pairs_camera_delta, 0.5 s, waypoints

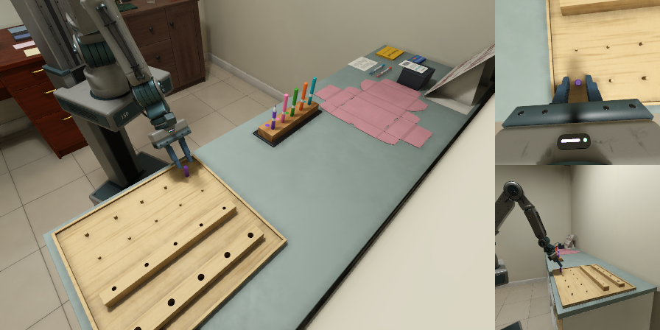R -199 -11 799, 34 86 38, -73 49 -47, 29. Camera 657, 2 -68 -73

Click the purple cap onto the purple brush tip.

position x=+1 y=+30 z=+29
